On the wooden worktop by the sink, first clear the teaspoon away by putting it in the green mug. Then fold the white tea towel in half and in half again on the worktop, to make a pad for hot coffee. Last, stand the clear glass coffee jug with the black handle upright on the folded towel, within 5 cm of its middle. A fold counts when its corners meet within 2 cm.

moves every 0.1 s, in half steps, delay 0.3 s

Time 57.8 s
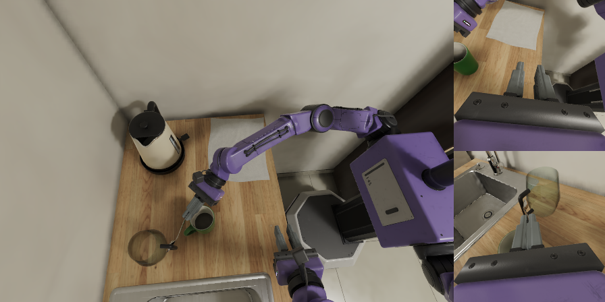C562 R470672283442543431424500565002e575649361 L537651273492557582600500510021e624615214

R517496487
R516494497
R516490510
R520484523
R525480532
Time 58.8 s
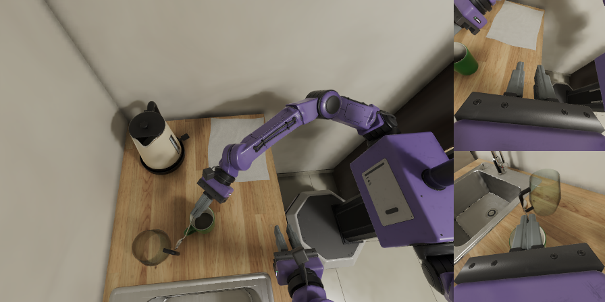C562 R477668285441543432424499565002e579640368 L537651273492557582600500510021e624615214

R535448514556476534500
R534456512564470536500
R532460513566466535500
R532462513568464536500
R531464515567462533500
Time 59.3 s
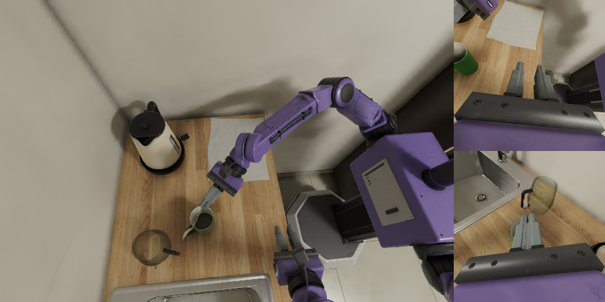C562 R484657289439550438421467551002e585630372 L538651273492557582600500510021e624616214

R531470515567458527500
R528476516568454519500
R526480515568450512500
R524486517565450507500
R520488515556458504500
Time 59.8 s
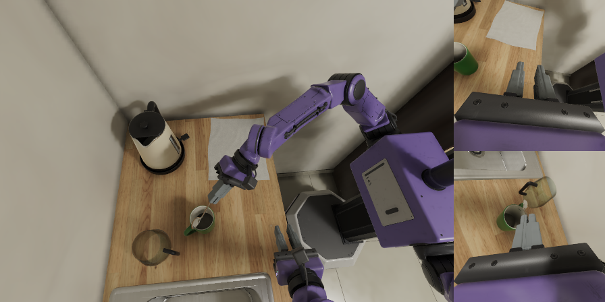C562 R490650292441563450425434506002e590624370 L538651273492557582600500510021e624616214

R516492514543468504500
R510494508527480503500
hold
hold
hold
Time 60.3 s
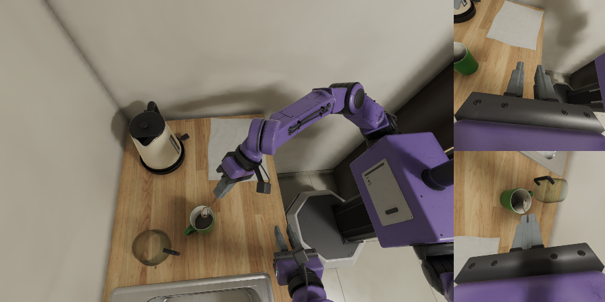C562 R495648295451579462434438458002e588626363 L537651273492557582600500510021e624616214

hold
R499512497501500498500
R493528496
R485554489501500496500e482524492
R478572484504500495500e475534485
R475586479504500493500e474544476
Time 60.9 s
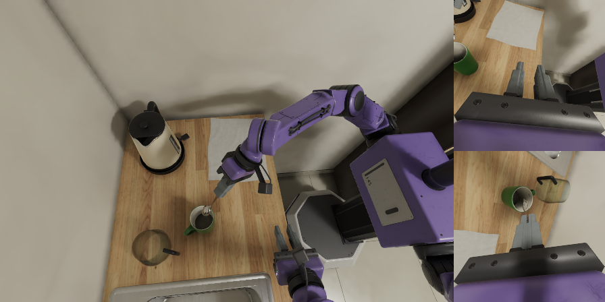C562 R495648295452580464435440453002e588627361 L538651273492557582600500510021e624616214

R475588479504500493500
R479582482
R484568486503502497500
R488548492
R491530495501500498518
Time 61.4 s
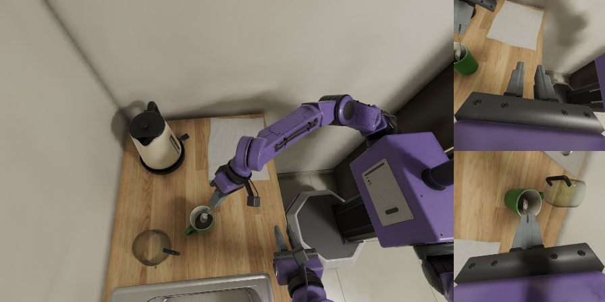C562 R490663292456583466433444452002e584633357 L537651273492557582600500510021e624615214

R497516497501500498500
hold
hold
hold
R503494503
